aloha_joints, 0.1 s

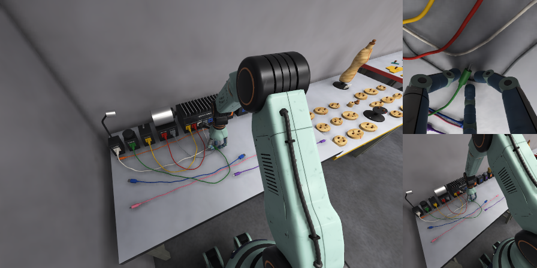R joints 9 35 99 2 38 64, 490 -79 21, 0 0 -100, 26 -96 0, 21, tips 0 -25 147, 13 8 147, -13 8 147. Torso joints 255. Base. Camera 47 181 681, 62 -24 -75, -37 -93 0
[0.153, 0.610, 1.723, 0.039, 0.657, 1.122, 0.15, 0.000, -0.025, 0.147, 0.013, 0.008, 0.147, -0.013, 0.008, 0.147, 0.255, 0.000, 0.000, 0.000]

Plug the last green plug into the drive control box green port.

[0.151, 0.583, 1.748, 0.031, 0.632, 1.114, 0.15, 0.000, -0.025, 0.147, 0.013, 0.008, 0.147, -0.013, 0.008, 0.147, 0.255, 0.000, 0.000, 0.000]
